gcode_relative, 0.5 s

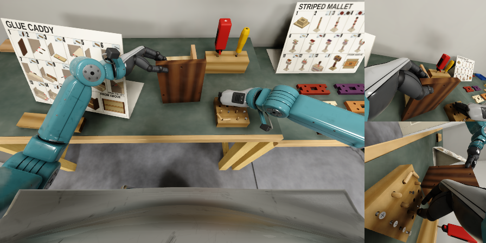R 501 -178 855, 63 -11 -77, 16 99 0, 6, tips 15 32 124, 16 62 125, 6 44 74. L 526 56 992, -3 -89 -45, -100 1 4, 11, tips 16 -33 124, 21 -59 125, 5 -60 124. Base. Head 0 62. Camera 125 0 1363, 47 0 -88, 0 -100 0

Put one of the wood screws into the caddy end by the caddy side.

T1 G91 G1 X1.3 Y-0.4 Z-7.3 A0.0 B0.0 C0.0 S6.0
T2 G91 G1 X0.0 Y0.0 Z0.0 A0.0 B0.0 C0.0 S0.0
